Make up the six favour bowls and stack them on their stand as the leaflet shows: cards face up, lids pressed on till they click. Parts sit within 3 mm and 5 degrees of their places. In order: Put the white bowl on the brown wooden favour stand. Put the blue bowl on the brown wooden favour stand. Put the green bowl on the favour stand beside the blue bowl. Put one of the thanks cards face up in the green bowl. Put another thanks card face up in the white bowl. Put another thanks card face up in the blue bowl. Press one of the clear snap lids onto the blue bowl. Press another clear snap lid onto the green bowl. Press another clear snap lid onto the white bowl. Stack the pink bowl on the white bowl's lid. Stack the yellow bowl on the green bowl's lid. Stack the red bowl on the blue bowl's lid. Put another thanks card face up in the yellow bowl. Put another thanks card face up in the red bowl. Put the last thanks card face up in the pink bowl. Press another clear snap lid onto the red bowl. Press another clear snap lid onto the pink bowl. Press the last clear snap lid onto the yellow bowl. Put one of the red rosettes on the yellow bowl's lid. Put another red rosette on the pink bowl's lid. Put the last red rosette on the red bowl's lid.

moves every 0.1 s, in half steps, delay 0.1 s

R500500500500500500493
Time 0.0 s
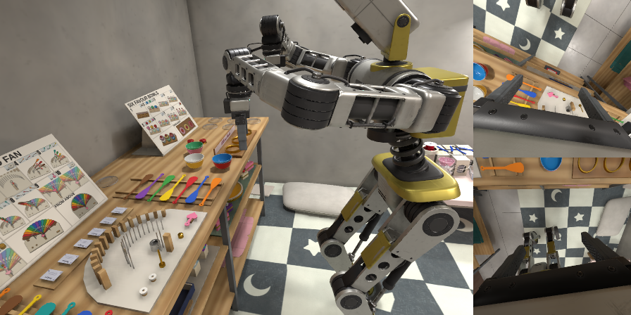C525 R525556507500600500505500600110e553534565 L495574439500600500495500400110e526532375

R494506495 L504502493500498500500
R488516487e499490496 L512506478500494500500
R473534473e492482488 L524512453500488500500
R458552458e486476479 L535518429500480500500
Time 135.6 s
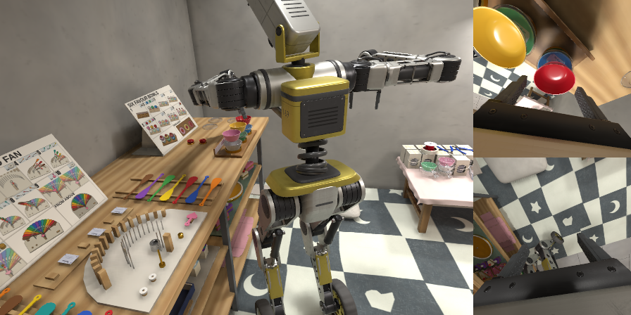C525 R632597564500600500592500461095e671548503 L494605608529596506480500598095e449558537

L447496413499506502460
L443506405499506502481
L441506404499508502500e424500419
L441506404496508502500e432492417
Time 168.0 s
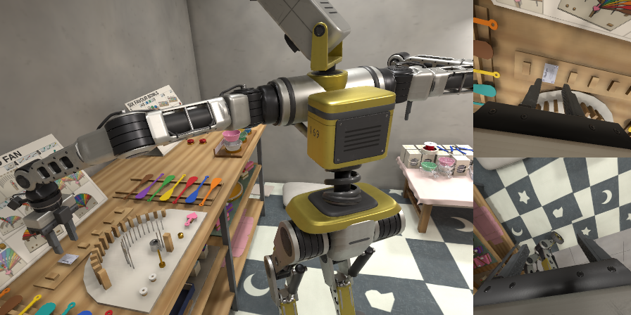C525 R642597521500600500592500461095e681549461 L371622397500600500527500596041e439544387

hold
hold
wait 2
L492500493
L485500490
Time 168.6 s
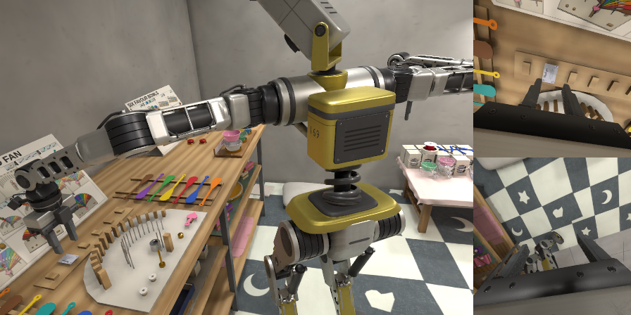C525 R642597521500600500592500461095e681549461 L370622397500600500527500596041e438544387

L487500494500502500500
hold
hold
hold
hold
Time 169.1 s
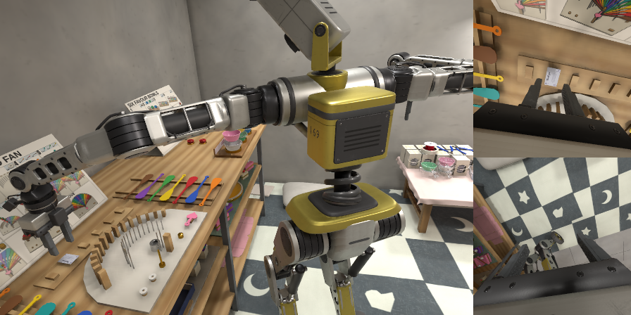C525 R642597521500600500592500461095e681549461 L369622396500600500528500596041e437545388

L500510500500498500500
L503522501
L501538502499498498500
L501548502
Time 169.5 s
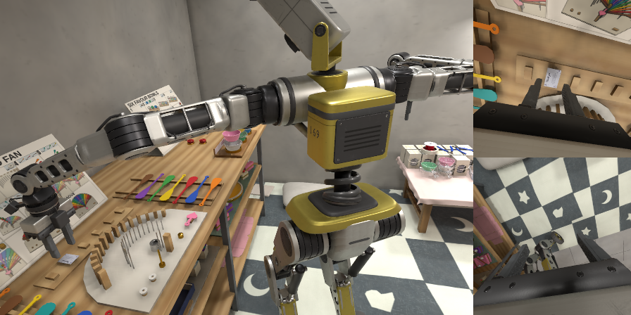C525 R642597521500600500592500461095e681549461 L369626396500600500527500596041e436546390

L498542501
L499526498
L500512500
hold
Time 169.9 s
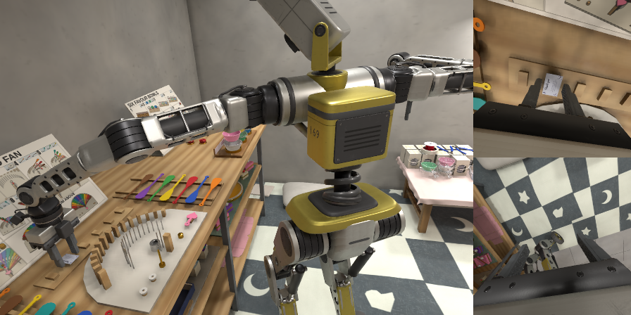C525 R642597521500600500592500461095e681549461 L369633396501600500527500596041e435549392

hold
L500500500500500500503
hold
L500500500500500500487
hold
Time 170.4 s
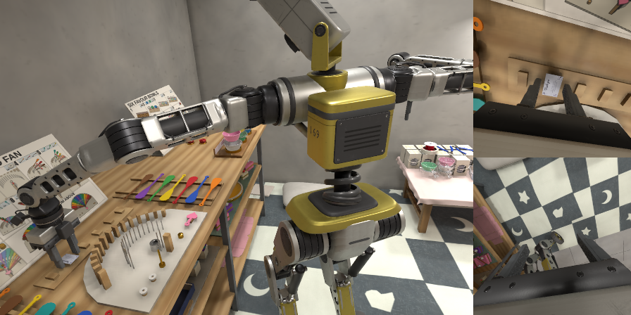C525 R642597521500600500592500461095e681549461 L369633396501600500527500596043e435549392

hold
hold
L500498500500500500496
L500486500
L500472500
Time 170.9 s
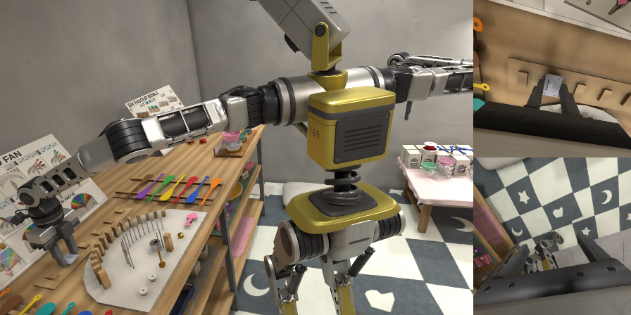C525 R642597521500600500592500461095e681549461 L369632396501600500527500596031e435549392

L502464499
L502466499
L500480500
hold
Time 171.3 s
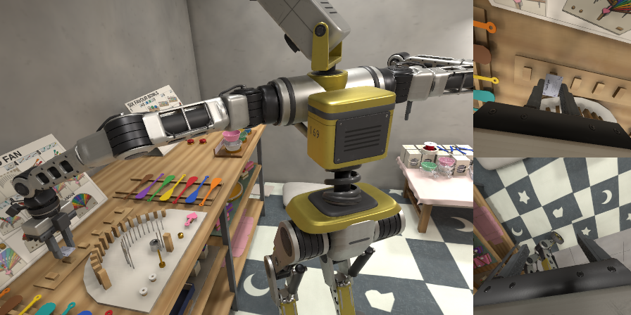C525 R642597521500600500592500461095e681549461 L369625396501600500527500596031e436546390

hold
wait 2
L507492512500504500500
L518480527500508500500
L535468549500512500500e524476470
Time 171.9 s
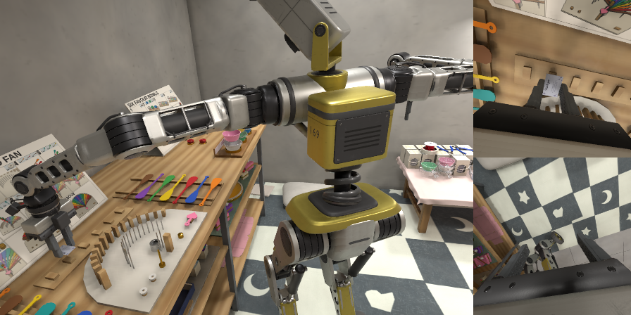C525 R642597521500600500592500461095e681549461 L370624398501600500529500596031e437544388

L549462569500518500500e528472468
L555468584500524500500e525476474
L560478590500526500500e514476488
L562486593502526499500e509484492
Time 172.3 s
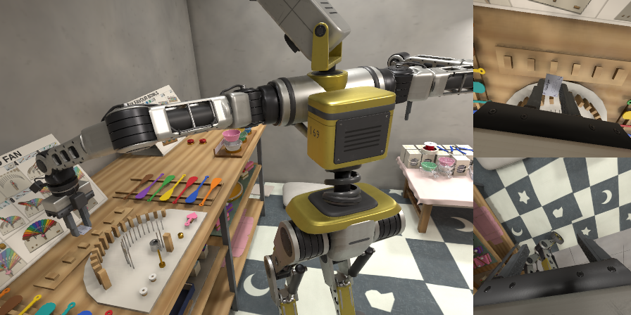C525 R642597521500600500592500461095e681549461 L380617413500600499542501591031e442538383

L564490592502524499500
L562492593502524499500
L562494593499526498500
L562494593499526498500
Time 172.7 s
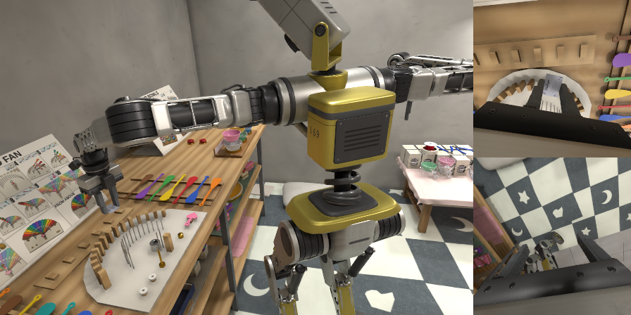C525 R642597521500600500592500461095e681548461 L394615432499600500558501581031e441536384

L564494592502526499500e481510523
L562492593502526499500
L562492593502526499500
L564494592500526500500
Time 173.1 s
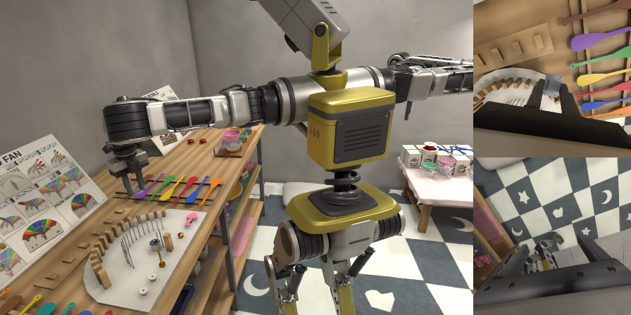C525 R642597521500600500592500461095e681548461 L408613452500600500573500569031e436538391

L562494593500524500500
L562492593500524500500
L562492593500526500500
L562492593502526499500
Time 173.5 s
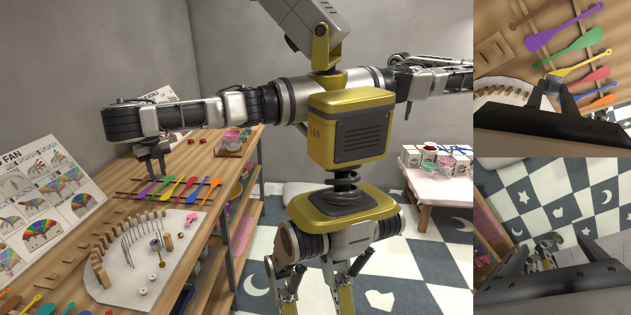C525 R642597521500600500592500461095e681548461 L421612472499600500584501554031e429542404

L562494593502526499500
L562494593500526500500
L562492593500526500500
L562492593500524500500
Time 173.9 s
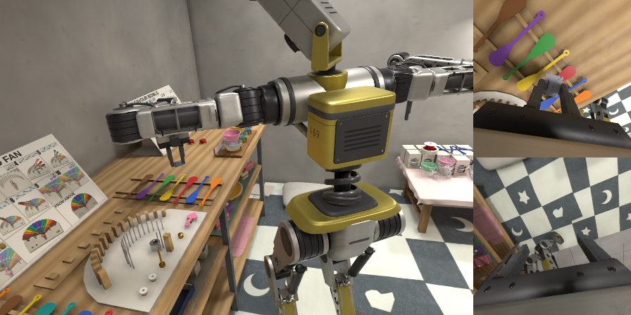C525 R642597521500600500592500461095e681549461 L435610491499600500593501537031e424550423

L562492593502524499500e499522607
L562492593502526499500
L562492593500526500500
L564494592500526500500
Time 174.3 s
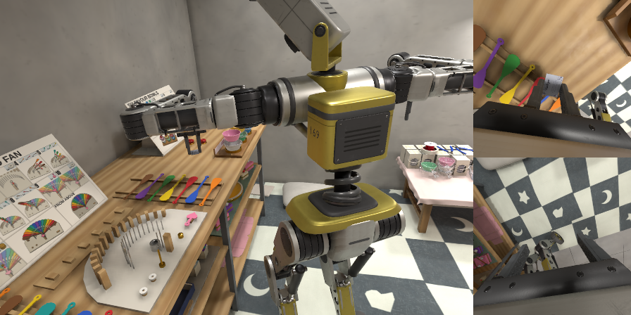C525 R642597521500600500592500461095e681549461 L448609511500600500598500519031e426554446

L564492592502526499500
L561492592503526501500
L562492593501526502500
L562494593500526500500
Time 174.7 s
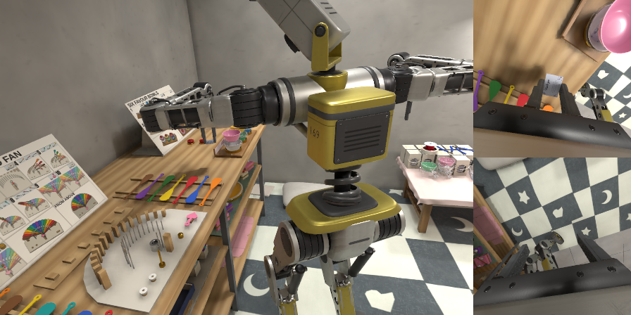C525 R642597521500600500592500461095e681549461 L462607531500600500600500500031e434556468

L562494593502524499500
L560498590502524499500
L557498585503524501500
L544500565503518501500
